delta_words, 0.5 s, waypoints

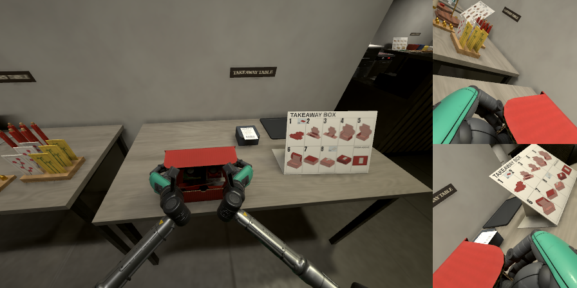R 71 439 426, -32 33 89, 94 0 34, 0, tips 16 38 124, 25 52 126, 2 49 124, -10 43 56, -22 42 51. L -177 441 402, 13 33 93, 99 1 -14, 0, tips 17 -41 124, 24 -54 125, 4 -52 125, -10 -43 56, -22 -42 51. Base. Head -5 35. Camera 1366, 0 63 78, 100 -1 0

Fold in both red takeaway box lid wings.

R right 1 down 14 near 4 ccw 1 tipleft 1t499532483i492475487m503490494r499500499l501499500 L left 2 down 11 near 4 tipaway 1 cw 1t492468483i495518492m500516492r500500500l500500500 B500500500
